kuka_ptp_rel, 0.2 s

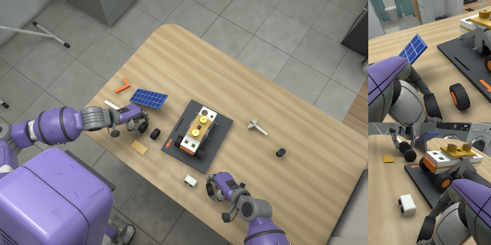R joints 92 65 -90 106 108 -40 -19, 427 -160 37, -28 25 -93, 65 76 0, 23, tips 15 20 124, 14 72 125, 6 45 62, -11 43 56. L joints 43 58 -35 120 43 -54 55, 472 181 39, 0 -38 -93, -100 0 0, 23, tips 15 -21 124, 15 -72 125, 7 -45 63, -10 -44 56. Torso joints 430. Base. Camera 271 -150 1058, 28 19 -94, 58 -82 0

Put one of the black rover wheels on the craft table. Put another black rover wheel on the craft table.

R: PTP_REL {A1 -0.92, A2 0.06, A3 -0.08, A4 -0.25, A5 0.05, A6 0.64, A7 -0.84}
R: GRIP(8.1)
R: SET_thumb({thumb_x -1.0, thumb_y -13.0, thumb_z 5.0})
R: SET_index({index_x -2.0, index_y 12.1, index_z 5.0})
L: PTP_REL {A1 -0.16, A2 -0.63, A3 -0.47, A4 -1.20, A5 -0.22, A6 0.83, A7 -0.71}
L: GRIP(8.3)
L: SET_thumb({thumb_x -1.0, thumb_y 10.8, thumb_z 2.9})
L: SET_index({index_x -2.1, index_y -10.8, index_z 4.0})
L: SET_middle({middle_x 0.0, middle_y 0.1, middle_z -1.0})
